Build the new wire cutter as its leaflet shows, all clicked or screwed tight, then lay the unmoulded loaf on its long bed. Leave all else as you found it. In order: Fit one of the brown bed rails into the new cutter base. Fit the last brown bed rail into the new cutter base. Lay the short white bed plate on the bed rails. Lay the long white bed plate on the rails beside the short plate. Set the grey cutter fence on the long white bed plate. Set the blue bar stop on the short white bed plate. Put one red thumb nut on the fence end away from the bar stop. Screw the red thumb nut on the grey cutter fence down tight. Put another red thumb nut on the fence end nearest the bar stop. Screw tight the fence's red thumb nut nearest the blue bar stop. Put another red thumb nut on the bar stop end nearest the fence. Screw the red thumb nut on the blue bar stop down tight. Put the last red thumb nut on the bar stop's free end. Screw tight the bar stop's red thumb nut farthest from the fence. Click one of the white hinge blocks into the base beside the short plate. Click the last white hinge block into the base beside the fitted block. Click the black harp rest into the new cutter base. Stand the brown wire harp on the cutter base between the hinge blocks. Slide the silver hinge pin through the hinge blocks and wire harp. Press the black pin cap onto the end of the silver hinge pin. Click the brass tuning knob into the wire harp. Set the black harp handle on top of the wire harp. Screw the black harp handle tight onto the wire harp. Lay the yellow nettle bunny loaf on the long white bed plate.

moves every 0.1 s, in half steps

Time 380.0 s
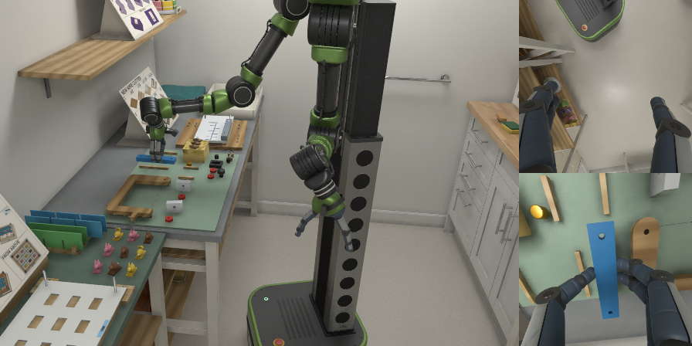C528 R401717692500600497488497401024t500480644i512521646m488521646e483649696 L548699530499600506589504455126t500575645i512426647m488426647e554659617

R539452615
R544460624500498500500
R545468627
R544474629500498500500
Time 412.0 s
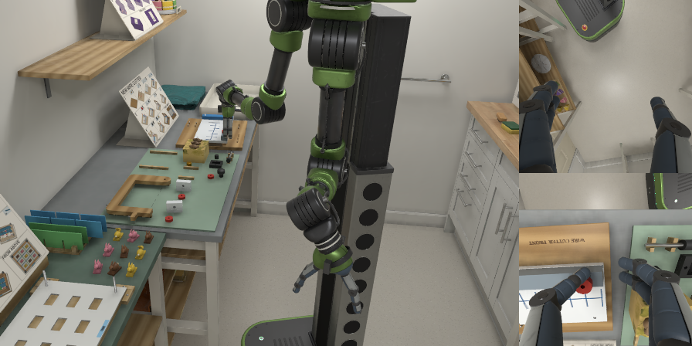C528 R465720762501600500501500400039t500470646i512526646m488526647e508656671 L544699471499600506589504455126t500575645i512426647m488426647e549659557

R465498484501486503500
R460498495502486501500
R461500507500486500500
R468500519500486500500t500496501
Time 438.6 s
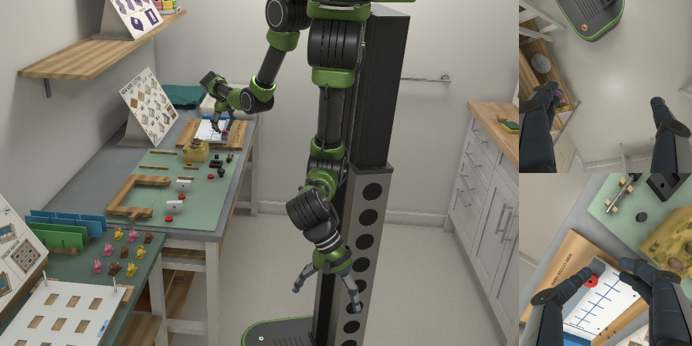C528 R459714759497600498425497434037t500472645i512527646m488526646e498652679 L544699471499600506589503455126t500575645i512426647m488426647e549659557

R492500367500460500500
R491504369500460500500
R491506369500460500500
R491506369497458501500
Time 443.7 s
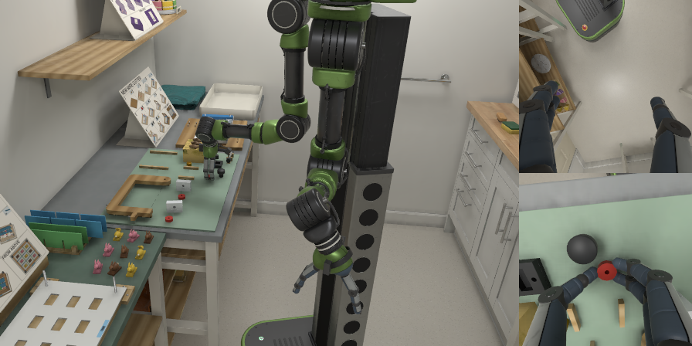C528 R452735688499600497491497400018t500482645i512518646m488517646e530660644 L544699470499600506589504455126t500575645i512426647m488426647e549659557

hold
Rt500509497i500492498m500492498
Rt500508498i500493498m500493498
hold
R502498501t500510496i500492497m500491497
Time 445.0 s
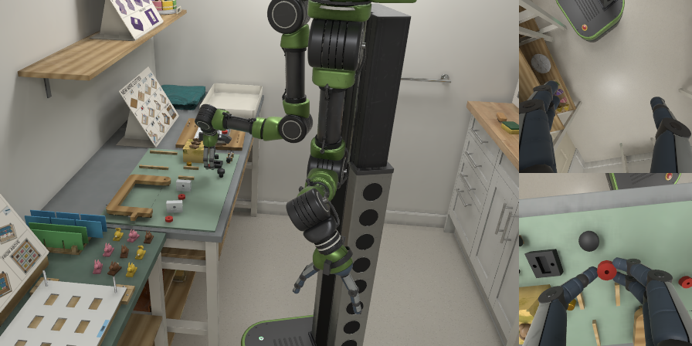C528 R452722688499600497491497400019t500482645i512518646m488517647e532660643 L544699470499600506589504455126t500575645i512426647m488426647e549659557

R502466501
hold
hold
hold
hold
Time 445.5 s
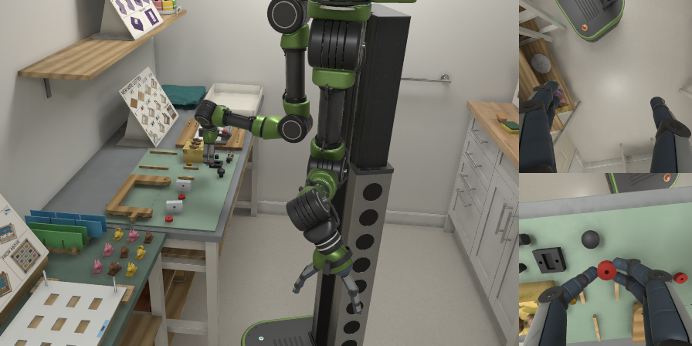C528 R452719688499600497491497400019t500482645i512518646m488517647e532660643 L544699470499600506589504455126t500575645i512426647m488426647e549659557

B499497500
B496487500
R502500501 B492472499
B488459499
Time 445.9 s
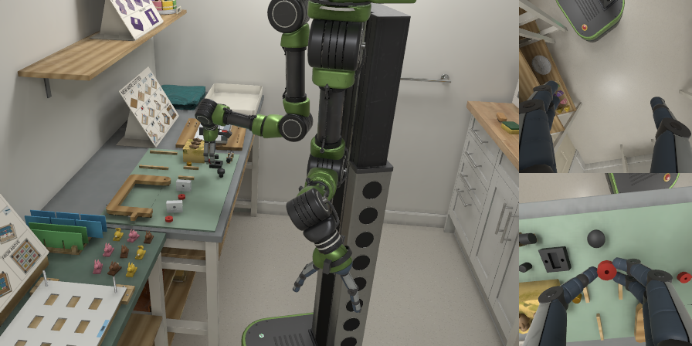C528 R453718692499600498491498400019t500482645i512518646m488517647e533660649 L544700474499600507589504455126t500575645i512426647m488426647e549659563

R502504514498500499500 B486450499
B484445499
B484444499
B485449499
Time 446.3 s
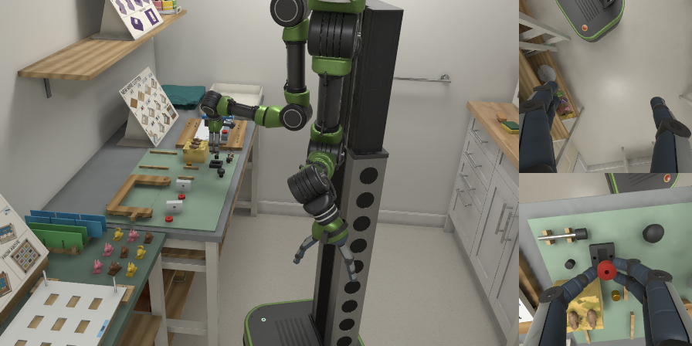C528 R455719720500600496491496400019t500482645i512518646m488517647e534660673 L546698502499600506589503454126t500575645i512426647m488426647e551658588

B487457499
B491468499
B495482499
R501498494
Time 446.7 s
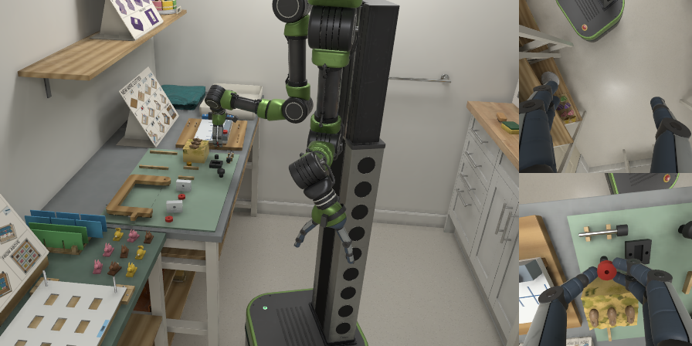C528 R457719735500600496491496400019t500482645i512518646m488517647e536660689 L547698517499600505589503454126t500575645i512426647m488426647e552659602

hold
hold
hold
hold
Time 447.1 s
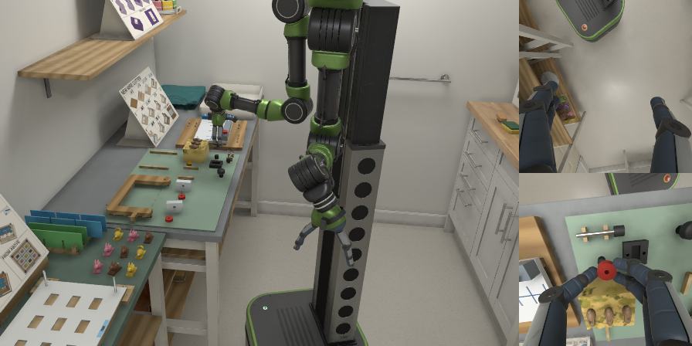C528 R457718733500600497491497400019t500482645i512518646m488517647e536660688 L546699515499600506589504454126t500575645i512426647m488426647e552659602

hold
R503482529500498500500 B500500500
R504464549500494500500
R505456581500490500500
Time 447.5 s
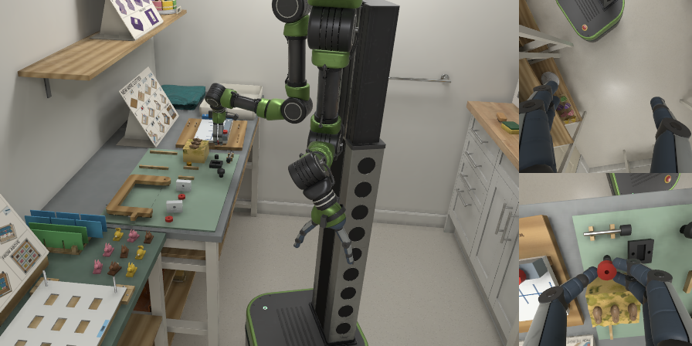C528 R457716737500600497492497400019t500482645i512518646m488517647e535660688 L547699516499600506589504454126t500575645i512426647m488426647e552659602

R506462607500488500500
R506472627500486500500
R508480637502484501500t500508497i500493497m500493497
R508486641502484501500t500509497i500491497m500492497
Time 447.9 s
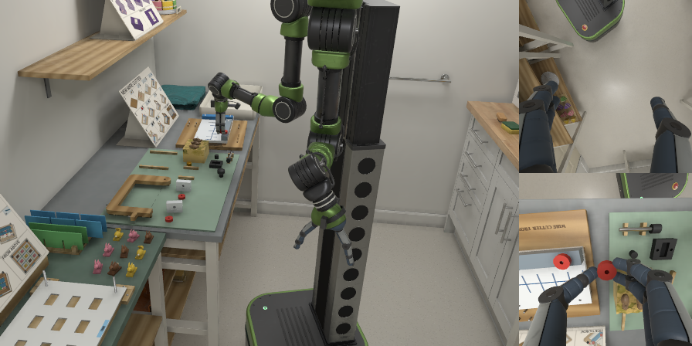C528 R458711756500600496500496400019t500482645i512518646m488517647e527661691 L546699515499600506589504454126t500575645i512426647m488426647e552659602

R509490640502484501500t500511496m500491496
R509492640502484501500i500490497m500491497
R508494637502484501500
R508498637502484501500
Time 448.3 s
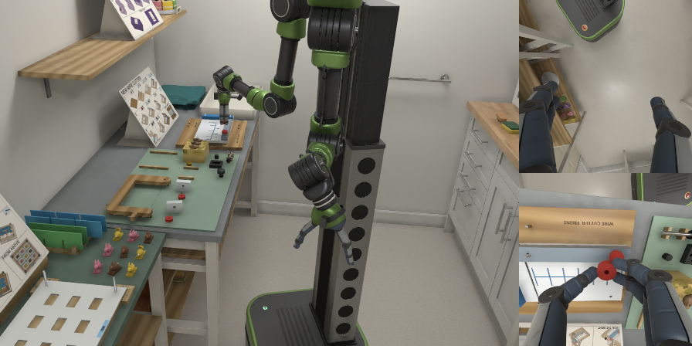C528 R459710780500600496509496401018t500482645i512518646m488516646e518660701 L546699516499600506589504454126t500575645i512426647m488426647e552659602

R508502637502484501500
R508506637501484503500
R509510631501486503500
R508516610502488501500
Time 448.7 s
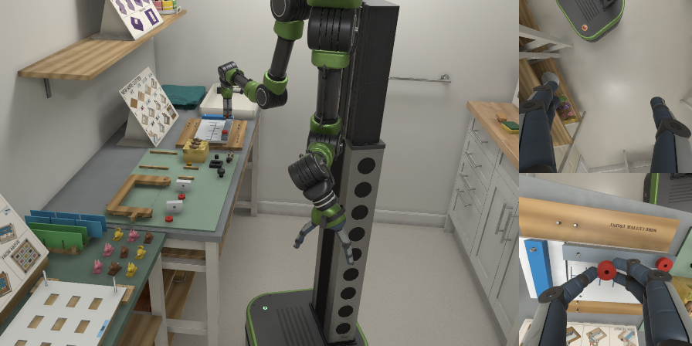C528 R460711803500600495519496402018t500482645i512518646m488516646e511656716 L546699516499600506589504454126t500575645i512426647m488426647e552659602

R506520580502492501500
R506514546
R503506520502498501500
Rt500509497i500492497m500493498
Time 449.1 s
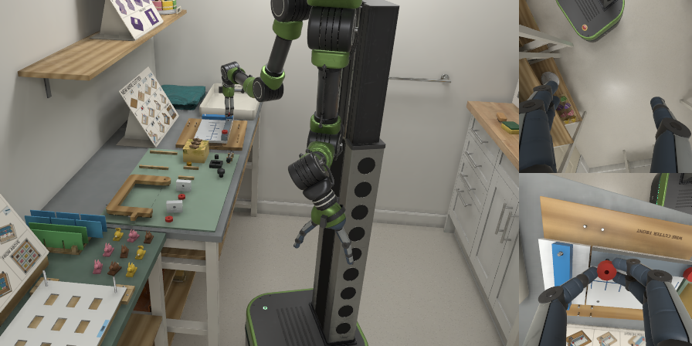C528 R461714814500600496522496403018t500482645i512518646m488516646e508653724 L546699516499600506589504454126t500575645i512426647m488426647e552659602

Rt500507498i500493498m500494499
Rm500494498
hold
hold
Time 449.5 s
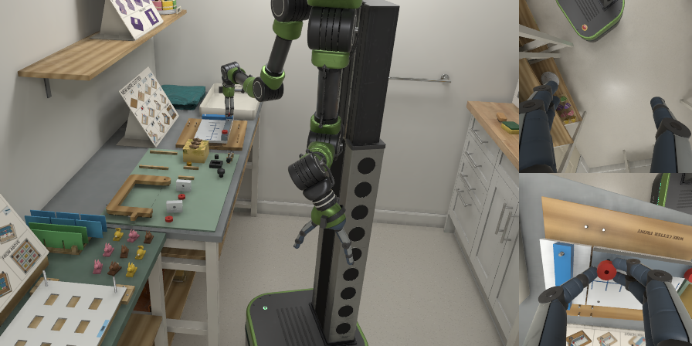C528 R461714814500600496522496403019t500481645i512518646m488517647e508653724 L546699516499600506589504454126t500575645i512426647m488426647e552659602

hold
R502498496
hold
hold
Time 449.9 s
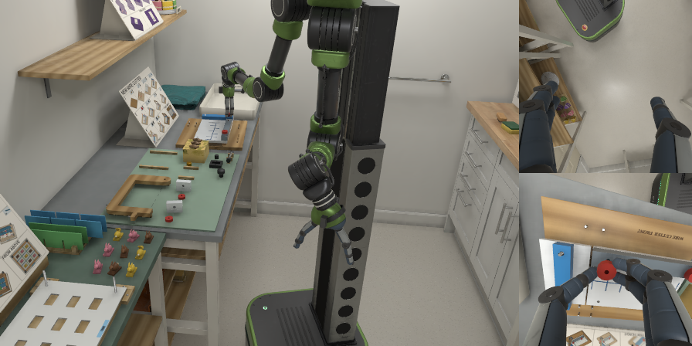C528 R461714814500600496522496403019t500481645i512518646m488517646e508653724 L546699516499600506589504454126t500575645i512426647m488426647e552659602

hold
R501508494
R502518492502500501500
R503522490
R501518494
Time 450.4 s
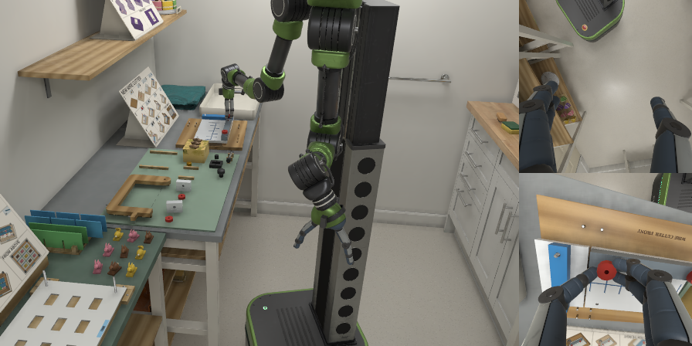C528 R461717813499600497522497403019t500481645i512518646m488517646e508654723 L546699516499600506589504454126t500575645i512426647m488426647e552659602

R502514496
R501512498
R501508498
hold
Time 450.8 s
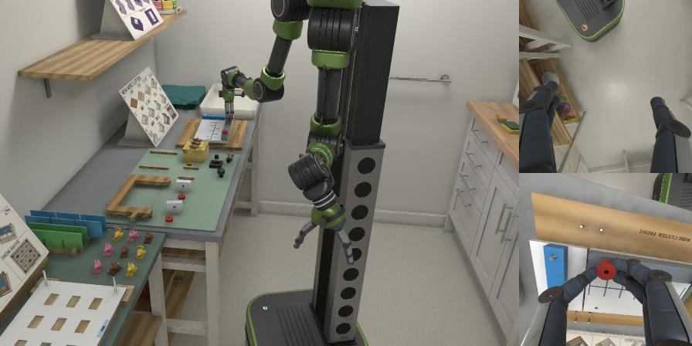C528 R461719813499600497522497403019t500481645i512518646m488516646e508654723 L546699516499600506589504454126t500575645i512426647m488426647e552659602

Rt500509497i500493497
Rt500510497i500492497m500493498
Rt500511496i500491497m500492498
Rt500512496i500491497
R503500499500522500500t500515494i500488495m500490496
R504500497498560499500t500516494m500489496
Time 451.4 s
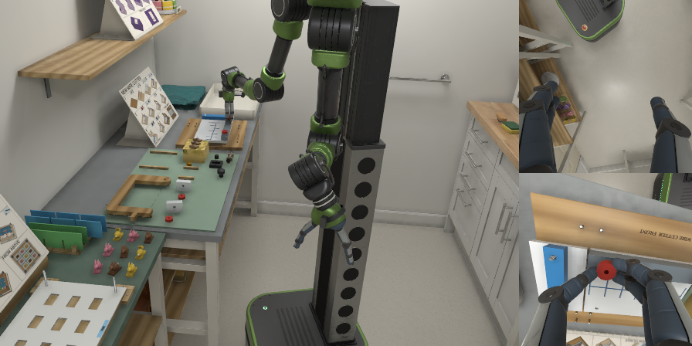C528 R461719813499600497520497402018t500481645i512517646m488516646e508653723 L546699516499600506589504454126t500575645i512426647m488426647e552659602

R504500497498596499500i500487496
R504500497501616498500m500489496
R505500498501624498500
R505500498501628498500
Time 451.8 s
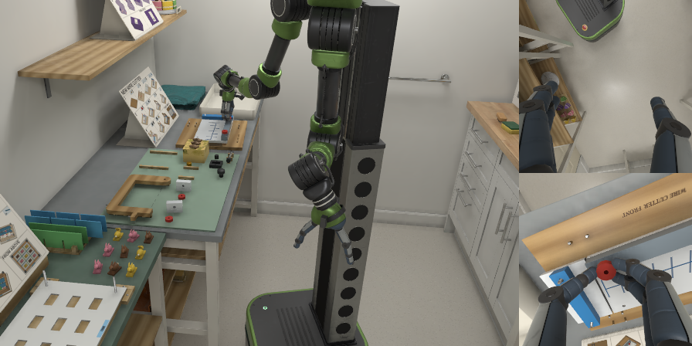C528 R461719813497600497462496408018t500481645i512517646m488515646e503651727 L546699516499600506589504454126t500575645i512426647m488426647e552659602

R506500497501628498500
R505500496501628498500
R505500496499628497500
R505498496498626499500
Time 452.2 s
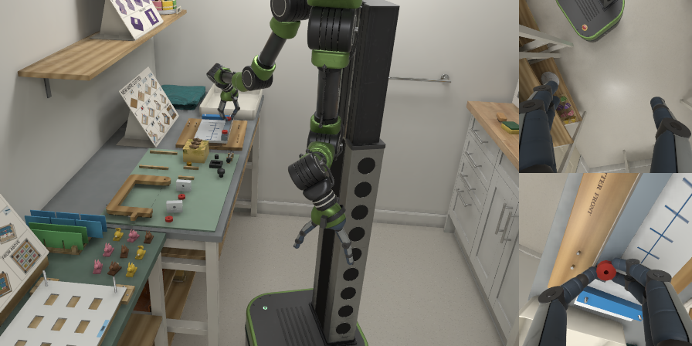C528 R462719813496600500409496458018t500481645i512517646m488515646e496644736 L546699516499600506589504454126t500575645i512426647m488426647e552659602

R505498494498604499500t500508497i500494498m500495498
R505498496499566497500t500499500i500499500m500499500
Rt500498500i500501500m500501500
R505498496498510499500t500497500i500503500m500502500
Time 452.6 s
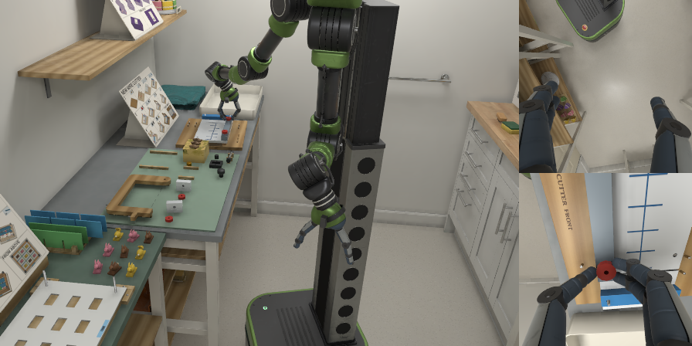C528 R462719812497600501400497503021t500479645i512518646m488517647e492637743 L546699516499600506589504454126t500575645i512426647m488426647e552659602

Rt500497500i500504500m500503500
R504498497t500493500i500508500m500509500
Rt500495500i500506500m500509500
hold
